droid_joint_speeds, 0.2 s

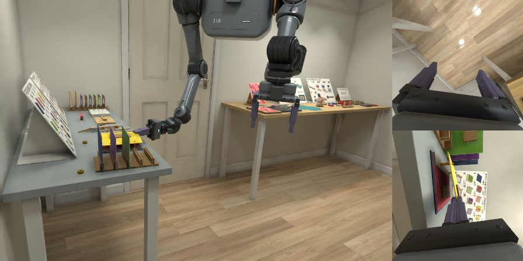R joints -27 -8 8 68 27 45 99, 296 -365 48, 87 -50 -4, 10 9 99, 1. L joints 26 -4 8 80 -27 -107 20, 565 234 227, 0 0 -100, 0 100 0, 94. Torso joints 698. Base. Camera 1318 238 397, -92 -28 -27, -31 95 6

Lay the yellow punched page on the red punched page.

[0.04, 0.00, 0.02, -0.07, -0.01, 0.03, 0.01, 1.00, 0.00, 0.00, 0.00, 0.00, 0.00, 0.00, 0.00, 0.00, 0.000, 0.000, 0.000, 0.00]
